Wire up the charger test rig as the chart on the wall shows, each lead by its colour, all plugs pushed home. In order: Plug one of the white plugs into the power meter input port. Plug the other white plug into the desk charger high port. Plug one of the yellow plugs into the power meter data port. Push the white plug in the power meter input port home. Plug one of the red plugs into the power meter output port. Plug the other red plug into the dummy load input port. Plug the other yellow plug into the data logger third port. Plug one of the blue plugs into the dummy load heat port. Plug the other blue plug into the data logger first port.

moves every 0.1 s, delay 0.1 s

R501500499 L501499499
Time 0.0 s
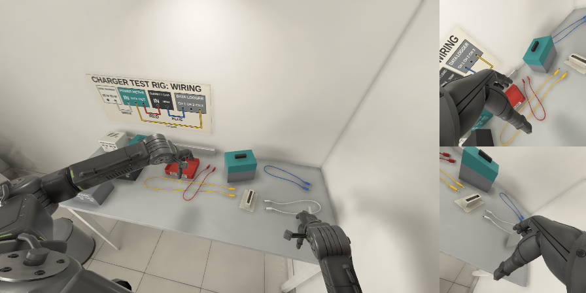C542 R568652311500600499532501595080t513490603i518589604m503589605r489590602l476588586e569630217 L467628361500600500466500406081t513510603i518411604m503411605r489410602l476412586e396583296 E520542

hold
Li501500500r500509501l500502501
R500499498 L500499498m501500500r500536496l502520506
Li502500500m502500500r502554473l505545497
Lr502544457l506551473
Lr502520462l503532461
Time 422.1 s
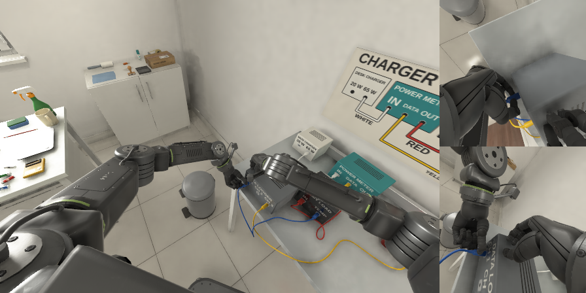C547 R535639347498600509484491598014t514526604i520553605m505553605r492534555l482533550e596590271 L528657341579520442513402484001t513471590i515453592m506462552r491464547l482464542e444591318 E518547

Lt503483490i504517488l500500501
Rt503486502 Lt504481488i505519486
Lt504479486i505521483
Lt504478485i505521482
Rt503487503
hold
Rt503487503 L499501500
hold
Rt502486502 Lt503483489i504517487
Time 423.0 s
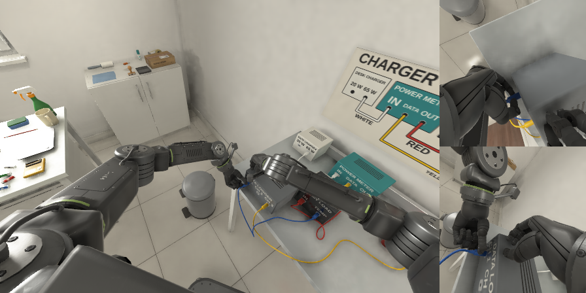C547 R535639347498600509484491598014t514526604i520553605m505553605r492534555l482533550e596590271 L528657341579520442513402484001t513471590i516453592m506462552r491463546l481464543e444592318 E518547

L499500500t501494497i501507497
L500499500t500501500i500499500
Lt500501500
Lt500502500i500498500
Lt500503500i500498500
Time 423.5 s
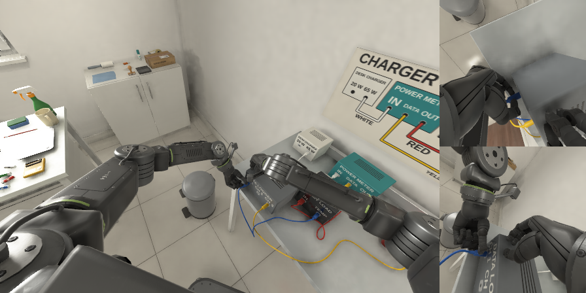C547 R535639347498600509484491598014t513526604i520553605m505553605r492534555l482533550e596590271 L528657341579520442513402484003t513472590i515451593m506462552r491463546l481464543e444591318 E518547

Lt500505500i499495499m500501502r500500501l500500501
Lt501503500i499495499m500502506r500501503l501502503
Lt501500500i499497499m500502506r501502505l501502505
L499500501m500501506r501502506l500501503
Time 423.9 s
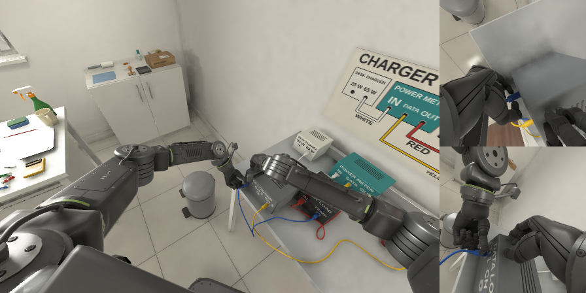C547 R535639347499600509484491598014t513526604i520553605m505553605r492534555l482533550e596590271 L528656341579520442513402484009t513476590i515446592m506463556r491464549l482465544e444591318 E518547

Rt502487503 L497500502m500500505r500501504l501502503
L494500503t501500500l501501503
L490499505r500500502
R500514499 L486499507t500501500
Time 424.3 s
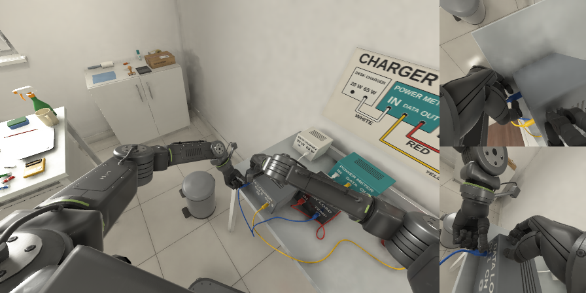C547 R535639347498600509484491598014t513527604i520553605m505553605r492534555l482533550e596590271 L527656342579520442513402484008t514475590i515446591m506464562r491466554l482467549e444591318 E518547

L483498509l500500501
L484498508
L487498506
L492499503
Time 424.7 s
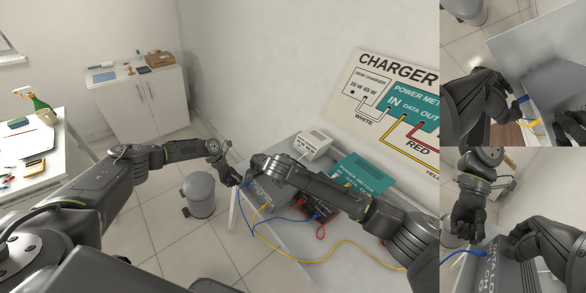C547 R534639347498600509484491598014t513526604i520553605m505553605r492534555l482533550e596590272 L522656344579520442513402484009t514476590i515445591m506464562r492466555l482467550e441591318 E518547

hold
hold
Rt503486502
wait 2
R501506499 L498494501
R501496499 L496486501
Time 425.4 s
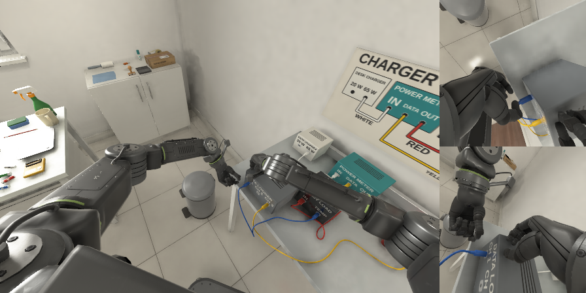C547 R534639347499600509484491598014t512526604i520553605m505553605r492534555l482533550e596590271 L520655345579520442513402484009t514476590i515445591m506464562r492466555l482467550e440590318 E518547

R504479497501500500500e509489501 L493470501e481481506
R507463491t502487502i500501500m500501500e516480499 L489456500t500501500i500499500
R517458477t499501500e526479489 L482447496
R526465464t498508499i500501500m500501500e533482476 L475445493t500502500i500498500
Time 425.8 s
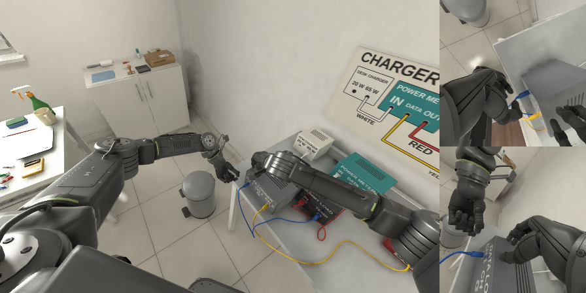C547 R535634345499600509484491598027t515514606i520553605m505553605r492534555l482533550e598587269 L518647344579521442514402484009t514476590i515445591m506464562r492466555l482467550e434585317 E518547

R534473456t498510498 L471447491
R538477453i500501500m500501500 L470449491t500502500i500498500
R541480453t499503499 L472455492
R542481454t499500500i500502500m500502500 L475461494t500502500
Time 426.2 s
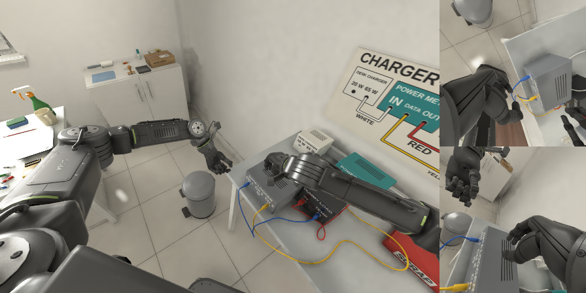C547 R545623334499599510484489598019t513523605i520554605m505554605r492534555l482533550e610581260 L509629342579521443514402483012t514478590i514443592m506464562r492466555l482467550e420575317 E518547

R542481453m500501500 L481472495
R542482452t500499500m500501500 L487481497
R542483451t500499500m500501500 L493490498
R542483451t500498500i500501500
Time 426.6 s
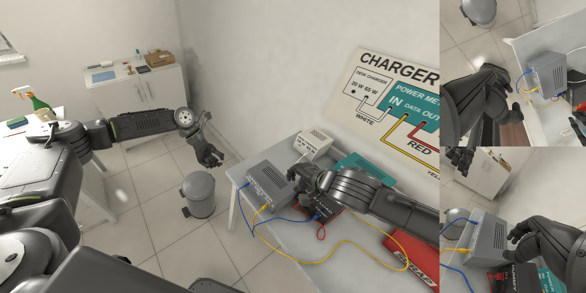C547 R559617318499599510484489598020t513523605i520556605m505556605r492534555l482533550e622575242 L502618341579521442514402484014t514479590i514442592m506464562r492466555l482467550e412570315 E518547

R542482450t500499500m500501500
R541481451t500499500i500501500m500501500
R536481456i500501500m500501500
R531482464
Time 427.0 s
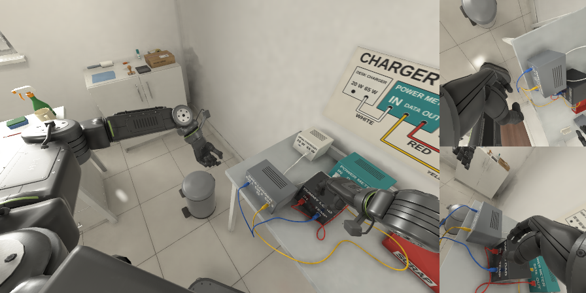C547 R575610300499599510484490598023t513522605i520557605m505557605r492534555l482533550e628561212 L501617341579520442513402484014t514479590i514442592m506464562r492466555l482467550e412569315 E518547

R523486474
R517491483
hold
R504498496
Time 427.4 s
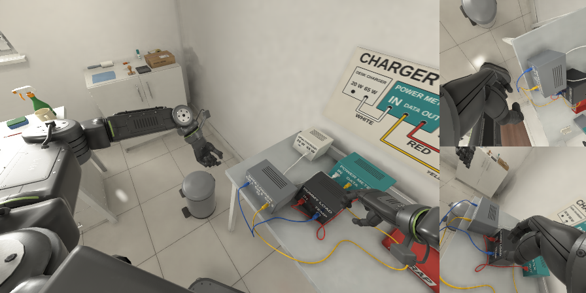C547 R583606293499599510484490598024t512521605i520558605m505558605r492534555l482533550e627555202 L502617341579520442513402484014t514479590i514442592m506464562r492466555l482467550e412570315 E518547

hold
hold
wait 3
L499499499
L499499498
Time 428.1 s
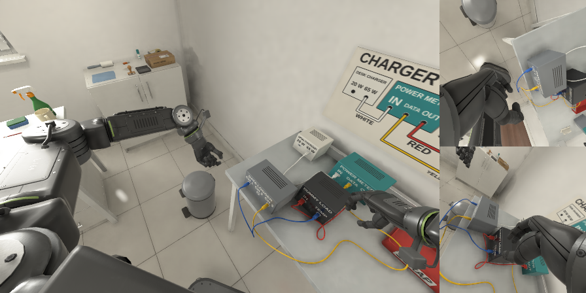C547 R584606292499600510484490598024t513521604i520558605m505558605r492534555l482533550e626554200 L502617341579520442513402484014t514479590i514442592m506464562r492466555l482467550e412570315 E518547

hold
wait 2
E496500
E480498
E455497
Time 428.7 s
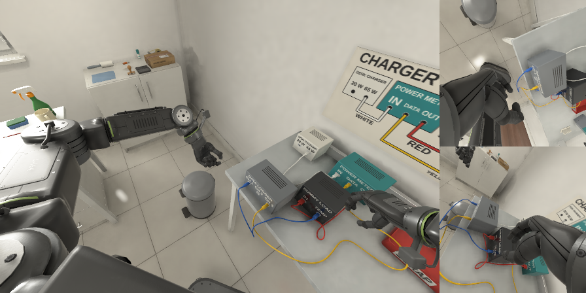C547 R583606292498600510483490598024t512521605i520558605m505558605r492534555l482533550e627554201 L501617341579520443514402484014t514479590i514442592m506464562r492466555l482467550e411569314 E517547

E424494
E393492
E367490
E348489
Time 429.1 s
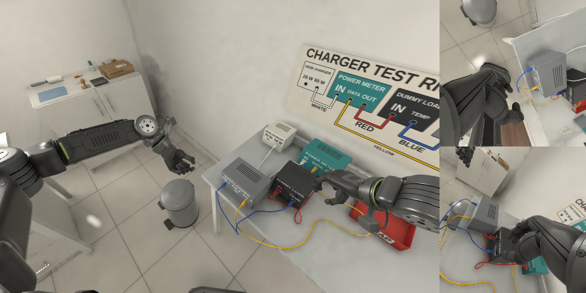C546 R565606311496600509459490591024t512521605i520558605m505558605r492534555l482533550e630554234 L472618337591520465517402488014t514479590i514442592m506464562r492466555l482467550e393570288 E502546

E338488
E335488
E341488
E355489
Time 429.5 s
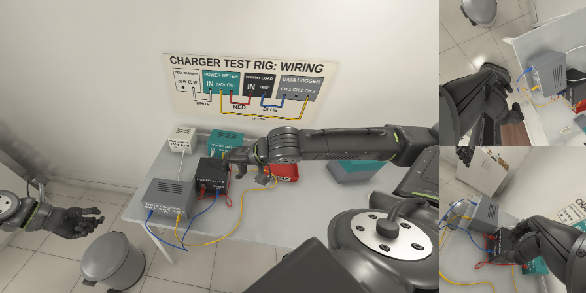C543 R492607333491600504408490538024t513521605i520558605m505558605r492534555l482533550e592555321 L407619288591520537521402503014t514479590i514442592m506464562r492466555l482467550e382571198 E459543

E377491
E405493
E439495
hold
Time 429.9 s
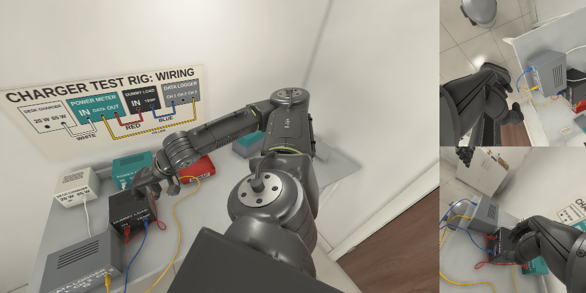C541 R442608315490600499401490488024t513521605i520558605m505558605r492534555l482533550e535556354 L390620234561520577516402513014t514479590i514442592m506464562r492466555l482467550e413572144 E430540

hold
hold
hold
hold
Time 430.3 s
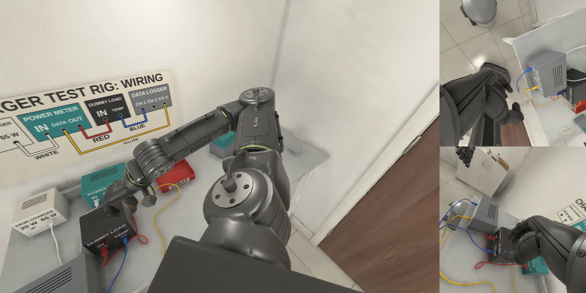C540 R436608311490600498402490481024t512521605i520558605m505558605r492534555l482533550e526556356 L390620227555520581516402514014t514479590i514442592m506464562r492466555l482467550e419572138 E426540

hold
hold
hold
hold
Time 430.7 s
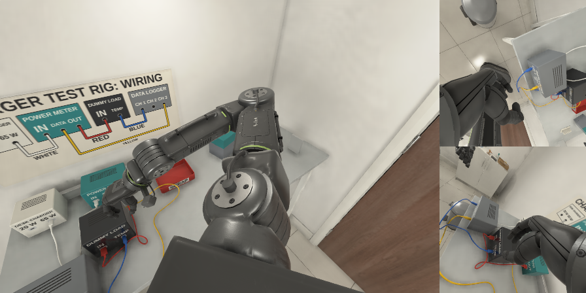C540 R436608310490600498402490480024t513521605i520558605m505558605r492534555l482533550e526556356 L390620226555520581516402514014t514479590i514442592m506464562r492466555l482467550e420572138 E426540

hold
hold
hold
hold
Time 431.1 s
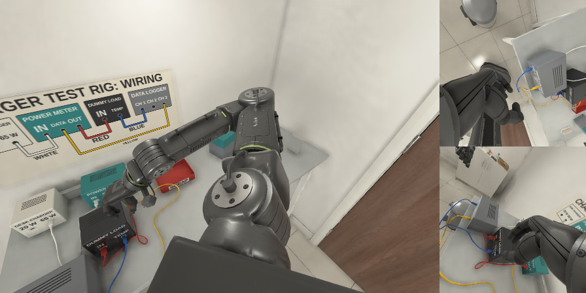C540 R436608310490600498402490480024t513521604i520558605m505558605r492534555l482533550e526556356 L390620226555520581515402514014t514479590i514442592m506464562r492466555l482467550e420572138 E426540

done
